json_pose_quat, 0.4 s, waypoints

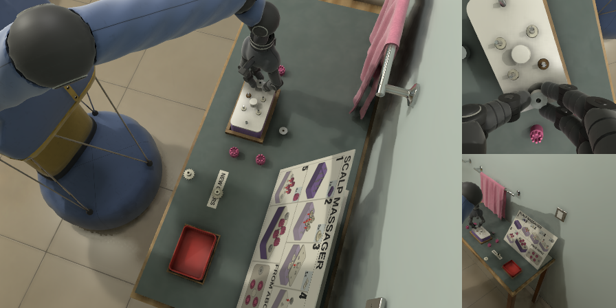R 658 329 85, -1 -1 -100, -97 23 1, 10, tips 0 -22 176, 15 12 178, -15 11 178. Camera 943 -238 1114, -23 30 -93, 87 48 -5
{"arm": {"position": [0.658, 0.329, 0.085], "rotation": [0.008, 0.622, -0.783, 0.001], "gripper": 0.010, "thumb": [0.000, -0.022, 0.176], "index": [0.015, 0.012, 0.178], "middle": [-0.015, 0.011, 0.178]}}

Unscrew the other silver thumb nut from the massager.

{"arm": {"position": [0.658, 0.330, 0.086], "rotation": [0.004, 0.881, -0.472, 0.005], "gripper": 0.000, "thumb": [0.000, -0.014, 0.174], "index": [0.015, 0.005, 0.176], "middle": [-0.015, 0.004, 0.175]}}
